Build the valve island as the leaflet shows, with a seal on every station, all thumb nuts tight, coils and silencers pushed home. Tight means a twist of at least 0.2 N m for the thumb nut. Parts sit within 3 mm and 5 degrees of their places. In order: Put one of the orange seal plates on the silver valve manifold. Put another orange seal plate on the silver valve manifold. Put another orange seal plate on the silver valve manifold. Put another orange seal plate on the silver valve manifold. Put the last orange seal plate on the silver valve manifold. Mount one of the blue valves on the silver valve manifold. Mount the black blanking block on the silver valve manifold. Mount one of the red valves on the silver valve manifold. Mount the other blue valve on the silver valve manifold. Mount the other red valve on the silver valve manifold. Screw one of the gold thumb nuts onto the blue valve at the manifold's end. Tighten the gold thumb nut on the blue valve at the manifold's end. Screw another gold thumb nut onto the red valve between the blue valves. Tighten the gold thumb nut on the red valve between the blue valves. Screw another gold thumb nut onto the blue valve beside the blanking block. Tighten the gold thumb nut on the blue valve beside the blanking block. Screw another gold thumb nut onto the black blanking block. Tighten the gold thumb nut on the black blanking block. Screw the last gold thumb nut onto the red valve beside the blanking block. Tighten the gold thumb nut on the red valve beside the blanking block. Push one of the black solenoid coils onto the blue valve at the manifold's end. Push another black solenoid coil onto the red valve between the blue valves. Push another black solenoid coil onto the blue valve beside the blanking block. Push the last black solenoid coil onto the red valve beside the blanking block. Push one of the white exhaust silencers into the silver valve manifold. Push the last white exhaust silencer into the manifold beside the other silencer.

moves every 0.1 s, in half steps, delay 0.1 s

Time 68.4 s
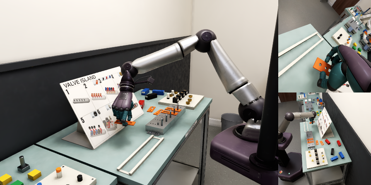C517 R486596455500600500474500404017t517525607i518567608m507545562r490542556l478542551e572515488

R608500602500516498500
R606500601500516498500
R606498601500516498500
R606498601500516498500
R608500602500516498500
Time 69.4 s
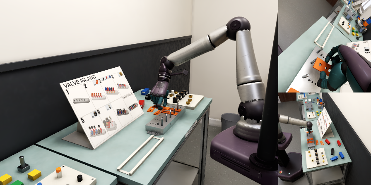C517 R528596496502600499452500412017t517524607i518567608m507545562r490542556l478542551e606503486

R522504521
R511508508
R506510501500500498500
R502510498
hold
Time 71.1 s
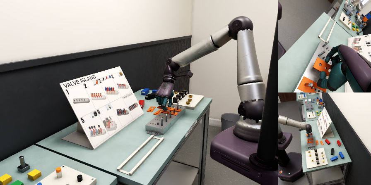C517 R532600500502600500449501414017t517524607i518567608m507545562r490542556l478542551e606504486

hold
R502504500
hold
hold
hold
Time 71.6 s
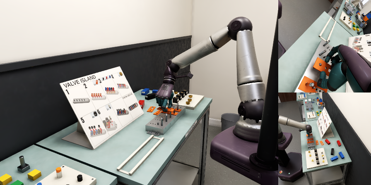C517 R532601500502600500449501414017t517525607i518567608m507545562r490542556l478542551e606504487

hold
R502502498
R502504498
R502508498
R502512498
R502514498
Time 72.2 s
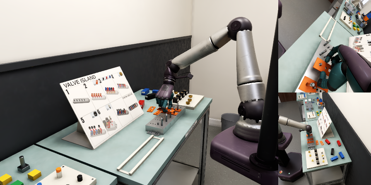C517 R532602500502600500449501414017t517525607i518567608m507545562r490542556l478542551e606504487

R502514498
R500514500
R500514500
R502514500
R502514498t500509496r500501499
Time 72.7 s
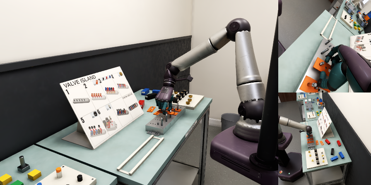C517 R532605500502600500449501414017t517525607i518567608m507545562r490542556l478542551e606505489

R502514498
R502514498
R502514500
R502514500
hold
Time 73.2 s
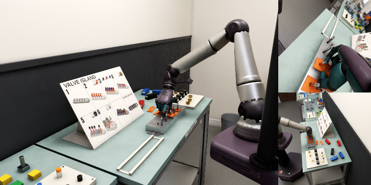C517 R532608500502600500449501414016t517525607i518567608m507545562r490543556l478542551e605506491

hold
hold
R502500498
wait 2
Rt500504498i501495498
Rt501500500i500499500
Rt500498500i500502500
Rt499495501i499504500
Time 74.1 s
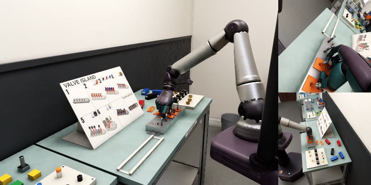C517 R532609500502600500449501414017t517525607i518567608m507545562r490543556l478542551e605507492

Rt499496500
R502498500t499496500
Ri500501500
Rt499496500
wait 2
R502498502t498496501
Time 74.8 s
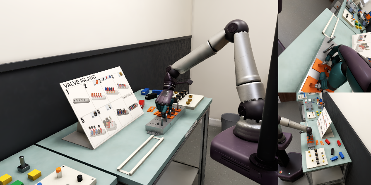C517 R531609499502600500449502414022t517522606i517571608m507545562r490543556l478542551e605507491

R502496502
R502484502t498496501
R504468503
R502450500t500499500i500501500m500500501r500500501
R502432498t501503499m500499505r500499502l500500503
R502426498m500499506r500498506l501498505
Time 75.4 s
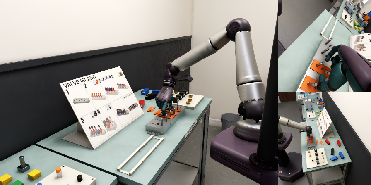C517 R532604500502600500449501414025t515518607i517572608m507545563r490543556l478542551e606505489

R502428498t501503499m500500506r500499504l501497505
R502444500m500500506r500499506l501498504
R502462498m500499505r500499505l500500503
R502478500m500499504l500500502
Rl500500502
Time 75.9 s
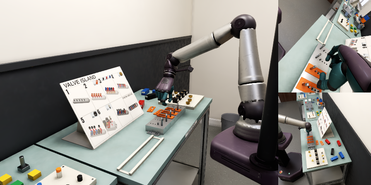C517 R532592500502600500449501414021t517522606i517572608m507544572r490540564l479540558e608502483

Rr500500501
R502498498
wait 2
B501497500
B504489500
B509477500
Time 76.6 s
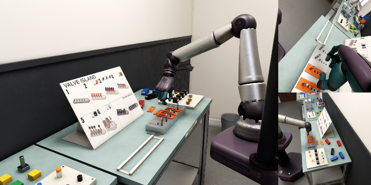C517 R532592501502600500449502414021t517522606i517572608m507544574r490540566l479539559e609502484

B515465500
B519455500
B522447500
B524442500
B525439500
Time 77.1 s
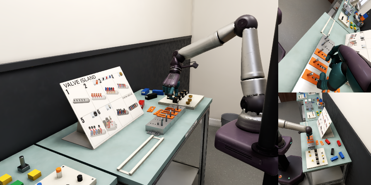C517 R544592520502600500449501414021t517522606i517572608m507544574r490540566l479539559e618502500

B525439500
B524442500
B522448500
B518455500
B514464500
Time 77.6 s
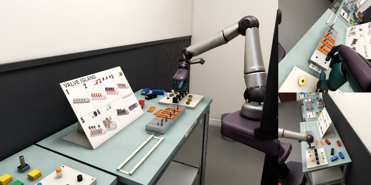C517 R561592548502600500449501414021t517522606i517572608m507544574r490540566l479539559e635502528

B510476499
B505488499
hold
hold
hold
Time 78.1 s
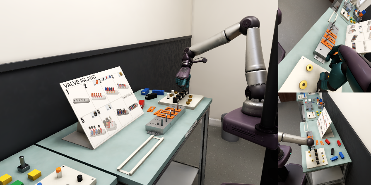C517 R566592556502600500449501414021t517522606i517572608m507544574r490540566l479539559e642502539

hold
hold
hold
hold
R496500497500502500500
R486504497500504500500t500496501i499506500
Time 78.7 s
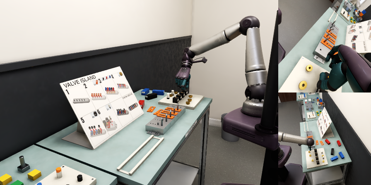C517 R566592556502600500449501414021t517522606i517572608m507544574r490540566l479539559e642502539

R461510492500512500500t499489509i498515513
R435518489500518502500t499484516i498518517
R406526483500528502500t501485516i499513514
R382532478502534502500t501491509
R368536475502538502500t500496503
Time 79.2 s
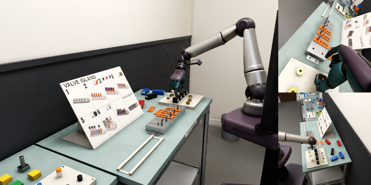C517 R554595555502600499440501420048t517504623i515592625m507544574r490540566l479539559e638504542

R363536472502540502500
R362538474501540504500t498499500
R364536475501540504500
R376534477501536504500
R392528478501532504500
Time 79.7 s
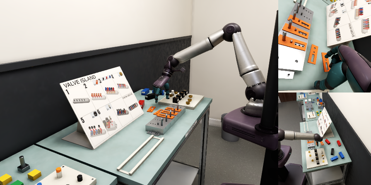C517 R527603550501600499421501439050t515502624i515592626m507544574r490540566l479539559e623509548

R422520484502524502500
R451512490
R476504495502508502500
hold
hold
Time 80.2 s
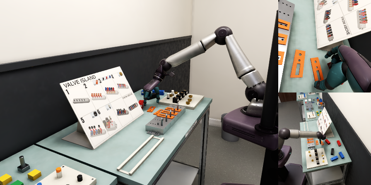C517 R514606547500600500414500449050t515502624i515592626m507544574r490540566l479539559e612513547

hold
R502502498
R500506498
R500516498
R502524498
R502532498
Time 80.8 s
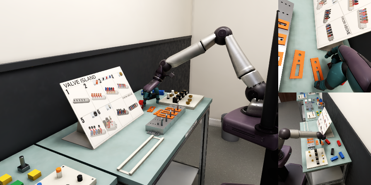C517 R514607547500600500414500450050t515502624i515592626m507544574r490540566l479539559e612514547

R504534499
R502528498
R502518500
R502508500500494500500
R502502500500486500500
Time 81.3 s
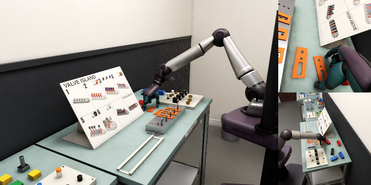C517 R514613547500600500414500450050t515502624i515592626m507544574r490540566l479539559e610516550

R502498500500472500500
R502498500500460500500
R500498500500452500500
R496498501500448502500
R494498501500446502500
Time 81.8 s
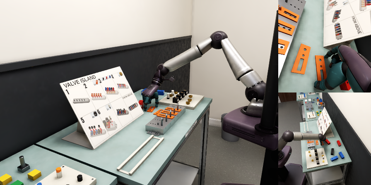C517 R514614547500600500424500434050t515502624i515592626m507544574r490540566l479539559e608520553

R493500503500448500500
R494500501500456500500
R496500501500466500500
hold
hold
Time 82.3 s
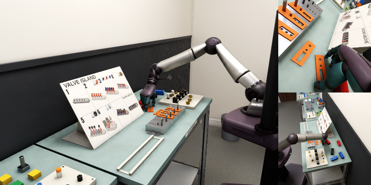C517 R512614547500600500451500413051t515502624i515592626m507544574r490540566l479539559e602529558

hold
Rt499501500
hold
hold
R502492498
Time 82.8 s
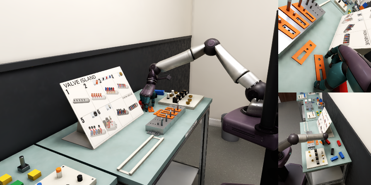C517 R512614547500600500453500412050t515502624i515592626m507544574r490540566l479539559e602529558

R502484498
R502466498500502500500
R502454498500508500500t500502499i500497498
R502452498500524500500t501508493i500489485
R503460496500544500500t502512484i501488482
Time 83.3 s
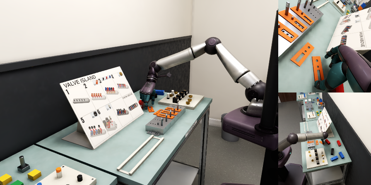C517 R512608547500600500450500414044t515506623i515586622m507544574r490540566l479539559e604526557

R503476495500568500500t501510484i501490485
R502488492500588500500t500503491i501497494
R502496492500602500500t499500498i500501500
R502498492500606502500t500503499i501498499
R504504493500600502500t500503498i500499500
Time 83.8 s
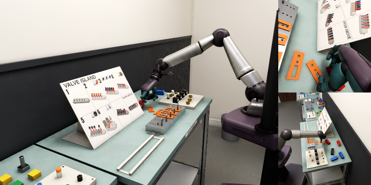C517 R511605546501600500415501448031t516515609i516578608m507544574r490540566l479539559e610516549

R504510493500588502500t500503499i500496499
R503516495502566502500t500506499i500493499m500500497r500500497l500500497
R502518498502542502500t500500499i500501500m500500501r499500500l500500501
Rr500500501l500500501
R502506500i499504501r500500502
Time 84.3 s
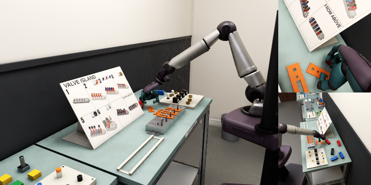C517 R511608545500600500400500495023t516520607i517573607m507543573r490540565l478539559e611507533

R502502498
R502500498500502500500
hold
hold
hold
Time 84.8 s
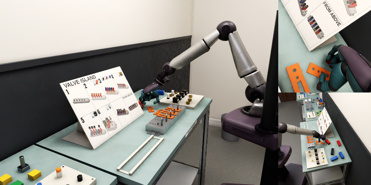C517 R511609545499600500400499498027t516518606i516576608m507544575r490540566l478539560e610507532

R507502497500492500500
R509508498500486500500
R511522498500484500500
R511534498500488500500
R507542497
R505544497
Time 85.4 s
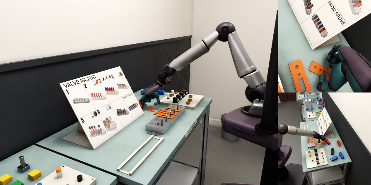C517 R513612545500600500400500491027t516518606i516576608m507544575r490540566l478539560e610508536

R502536500
R504526501
hold
hold
hold
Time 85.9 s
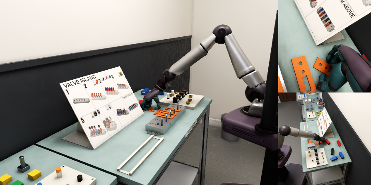C517 R513618545500600500401500490027t516518606i516576607m507544575r490540566l478539560e608511539

Rt501504500i501495500
hold
R502500498t501504500
Ri500495500
Rt500502500
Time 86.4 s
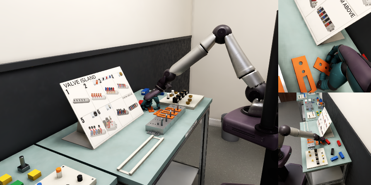C517 R513619544500600500401500490021t517522606i517571607m507544575r490540566l478539560e608511540

Ri500496501
Rt499497500i500496501
Ri501496500
Ri501495500
Ri500495500
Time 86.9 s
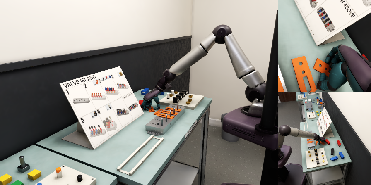C517 R513619544500600500401500490019t516520606i518565607m507544575r490540566l478539560e608511539

Ri500498500
Rt501503500m500500499r500500499
Rt501505499i501498498m500500497r500500497l501500498
Ri500498499
Ri501496498m500500497r500500497l501500497
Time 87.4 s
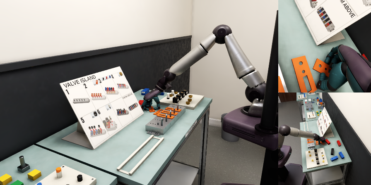C517 R513619544500600500401500490017t517522606i518565608m507544572r490540564l479539558e608511539

Ri501494498m500500497r500500497
Rt499503499i501493498m500500497l500500498
Rt499504499m500500497r500500497l500500498
Rt499505498i501492497m500500497l500500498
hold
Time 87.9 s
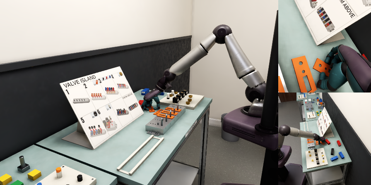C517 R513618544500600500401500490017t517522607i518565608m507544568r490540560l479539555e608511539

Rt499505497m500500497r500501498l501501498
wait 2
R502496500t499506497i502489495m500501498r499501498l500501498
R502490498t499507497
R502470498m500501498
R503446495500498500500r500501499l500501499e516478471
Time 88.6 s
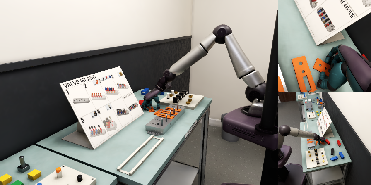C517 R513618544500600500401500490017t517523608i518565608m507545564r490541557l479541552e608511539

R506422483500490500500
R511408464500482500500
R518406432500466500500
R524414403500454500500
R529434377498442500500
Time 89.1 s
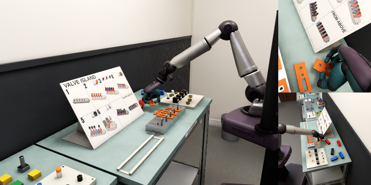C517 R514605540500600500402500482017t517523608i518565609m507545563r490542556l478542551e614506533

R531456366498436500500
R535476360498432500500
R535488358498430500500
R535496356496430497500
R533498360496432497500
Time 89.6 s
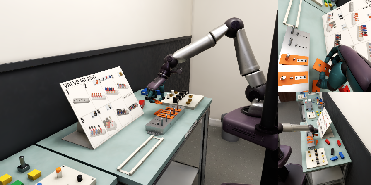C517 R519596514500600499418500443017t517523608i518565609m507545563r490542556l478542551e618503532

R529498375496440497500
R525498397498450500500
R519500428498466500500
R513500458498480500500
R506504479
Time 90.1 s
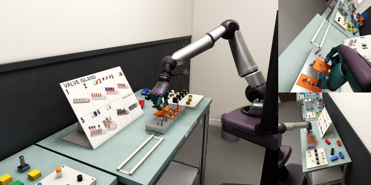C517 R525596491502600499446500416017t517523608i518565609m507545563r490542556l478542551e613506532

R504506493
R503508496
R502508500
Rt498507496r500501500
hold
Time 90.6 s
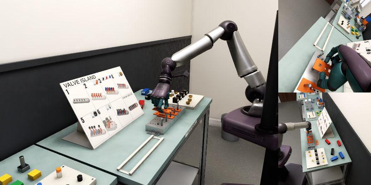C517 R525597488503600498450500414017t517523608i518565609m507545563r490542556l478542551e612507533

hold
hold
R502500498500502498500
R502502498499504496500
R502504498499504496500
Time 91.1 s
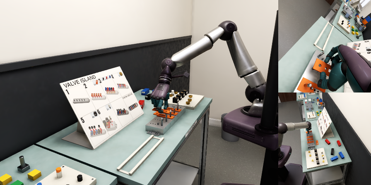C517 R525598488503600498449500414017t516524608i518566609m507545563r490543556l478542551e611507533

R502504498497504495500
R502504498499504496500
hold
hold
R504502501
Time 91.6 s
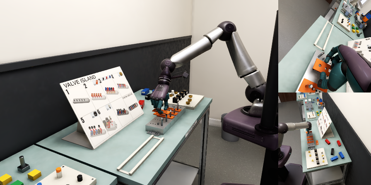C517 R525599488506600497447501415017t516524608i518566609m507545563r490543556l478542551e610507533

R504506501
R504510501
R502510498
R502508498
hold
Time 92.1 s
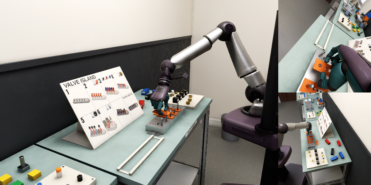C517 R525600488506600497447501415017t516524608i518566609m507545563r490543556l478542551e610508533

hold
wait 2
R502500500
R502502500500502502500
R502506500500504502500
R504510501
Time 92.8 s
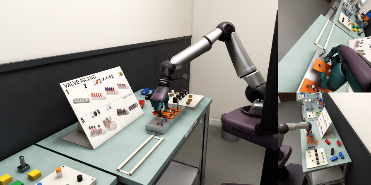C517 R525601488506600497447501415017t516524608i518566609m507545563r490543556l478542551e609508534

R504512501500502500500
R504514501
R502514498
R502514498
R502512498
